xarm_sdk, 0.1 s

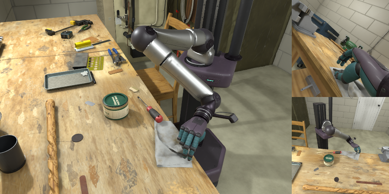R 580 115 829, 61 -8 -79, 78 -10 62, 25, tips 15 27 124, 23 67 125, 6 67 125, -10 41 66, -21 39 60. Camera 1119 196 1439, -74 -34 -57, -42 91 1
arm.set_servo_cartesian([580.1, 115.0, 828.8, 142.0, -0.2, 82.7])
arm.set_gripper_position(219)
arm.move_thumb(14.7, 27.1, 124.0)
arm.move_index(23.4, 66.8, 125.3)
arm.move_middle(6.4, 66.8, 124.9)
arm.move_ring(-9.6, 40.6, 66.2)
arm.move_little(-20.8, 38.8, 60.0)

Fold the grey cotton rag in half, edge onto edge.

arm.set_servo_cartesian([578.7, 115.4, 827.1, 142.0, -0.1, 82.7])
arm.set_gripper_position(144)
arm.move_thumb(14.7, 31.1, 124.0)
arm.move_index(23.4, 61.9, 125.3)
arm.move_middle(6.3, 62.8, 124.9)
arm.move_little(-20.6, 38.8, 60.1)
